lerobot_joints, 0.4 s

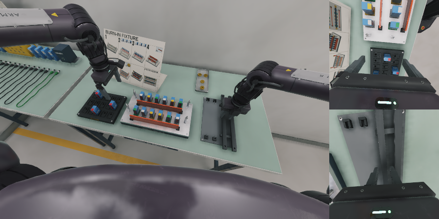R joints 107 57 -125 104 -68 4 144, 459 -303 56, 0 0 -100, -17 -99 0, 33. L joints 127 45 -133 97 -72 23 38, 508 283 178, 0 -1 -100, -99 16 0, 110. Torso joints 756. Base. Camera 126 4 604, 54 4 -84, 7 -100 0
{"right_j1.pos": 106.6, "right_j2.pos": 56.8, "right_j3.pos": -124.6, "right_j4.pos": 103.6, "right_j5.pos": -67.6, "right_j6.pos": 4.0, "right_j7.pos": 144.4, "right_grip.pos": 30, "left_j1.pos": 126.9, "left_j2.pos": 44.6, "left_j3.pos": -132.6, "left_j4.pos": 97.2, "left_j5.pos": -71.8, "left_j6.pos": 23.5, "left_j7.pos": 37.6, "left_grip.pos": 100, "t1.pos": 756.3, "forward.pos": 0.0, "left.pos": 0.0, "turn_left.pos": 0.0}

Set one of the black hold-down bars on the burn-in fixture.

{"right_j1.pos": 105.9, "right_j2.pos": 56.5, "right_j3.pos": -124.6, "right_j4.pos": 103.3, "right_j5.pos": -67.1, "right_j6.pos": 3.7, "right_j7.pos": 144.4, "right_grip.pos": 30, "left_j1.pos": 126.9, "left_j2.pos": 44.6, "left_j3.pos": -132.6, "left_j4.pos": 97.2, "left_j5.pos": -71.8, "left_j6.pos": 23.5, "left_j7.pos": 37.6, "left_grip.pos": 100, "t1.pos": 756.3, "forward.pos": 0.0, "left.pos": 0.0, "turn_left.pos": 0.0}
